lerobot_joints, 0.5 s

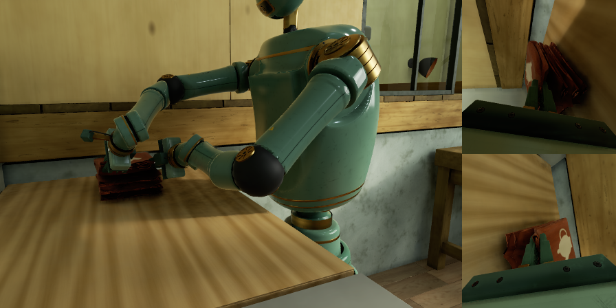R joints 93 3 -107 69 105 -142 -71, 593 -140 896, 34 -74 -58, 6 -60 80, 7. L joints 61 19 -86 105 10 -32 146, 460 -149 895, 44 -86 -28, -4 29 -96, 6. Torso joints 279. Base. Camera 550 840 1111, -32 -93 -19, -95 32 -1
{"right_j1.pos": 92.7, "right_j2.pos": 2.6, "right_j3.pos": -106.7, "right_j4.pos": 69.2, "right_j5.pos": 105.1, "right_j6.pos": -141.8, "right_j7.pos": -70.9, "right_grip.pos": 6, "left_j1.pos": 60.7, "left_j2.pos": 18.7, "left_j3.pos": -85.8, "left_j4.pos": 105.2, "left_j5.pos": 9.8, "left_j6.pos": -32.0, "left_j7.pos": 146.1, "left_grip.pos": 6, "t1.pos": 278.7, "forward.pos": 0.0, "left.pos": 0.0, "turn_left.pos": 0.0}

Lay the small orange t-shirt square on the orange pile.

{"right_j1.pos": 91.9, "right_j2.pos": 1.5, "right_j3.pos": -107.5, "right_j4.pos": 67.6, "right_j5.pos": 104.7, "right_j6.pos": -142.1, "right_j7.pos": -71.0, "right_grip.pos": 5, "left_j1.pos": 58.9, "left_j2.pos": 18.8, "left_j3.pos": -84.9, "left_j4.pos": 104.3, "left_j5.pos": 7.5, "left_j6.pos": -29.7, "left_j7.pos": 145.6, "left_grip.pos": 5, "t1.pos": 278.7, "forward.pos": 0.1, "left.pos": 0.0, "turn_left.pos": 0.0}
